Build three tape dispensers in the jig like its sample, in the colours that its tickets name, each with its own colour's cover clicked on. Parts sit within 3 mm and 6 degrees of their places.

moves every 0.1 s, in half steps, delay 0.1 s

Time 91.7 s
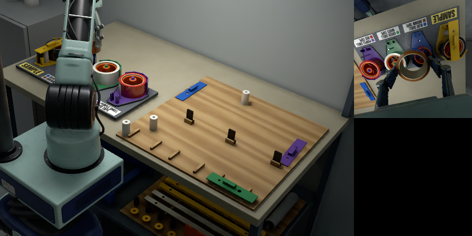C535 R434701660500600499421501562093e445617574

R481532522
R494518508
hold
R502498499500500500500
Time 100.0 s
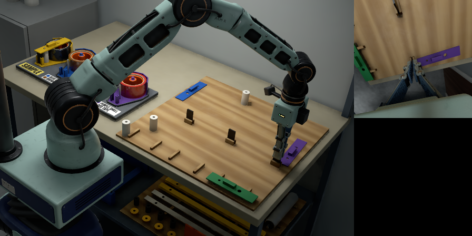C535 R590723537500600500561500579003e513612528

hold
hold
hold
R500484500
R500464500
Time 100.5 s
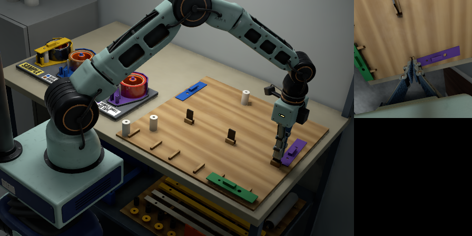C535 R590723537500600500561500579003e513612528

R498432501
R491408507
R460408526499500504500
R425424544498500507500
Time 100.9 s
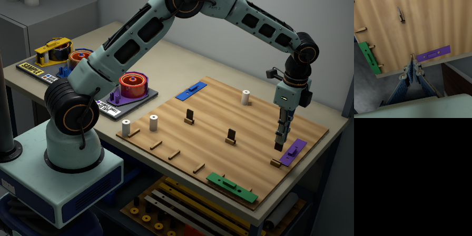C535 R588707538500600500561500579003e509606527

R404454556498500509500
R391476562499500511500
R387490565497498511500
R385496566497498511500
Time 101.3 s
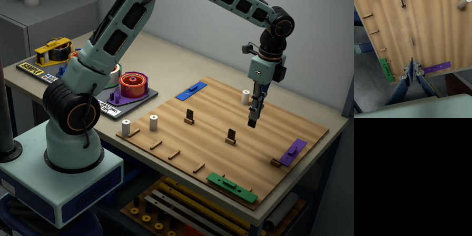C535 R567698551494600500561504579003e494596528

R384500566499500511500
R387500565499500511500
R387498565499500511500
R385498566499500511500
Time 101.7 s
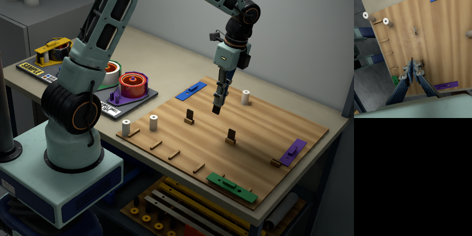C535 R542698565488599498560509579003e482590530

R385498566499500511500
R387498565499498511500
R385498566499498511500
R387498565499500511500
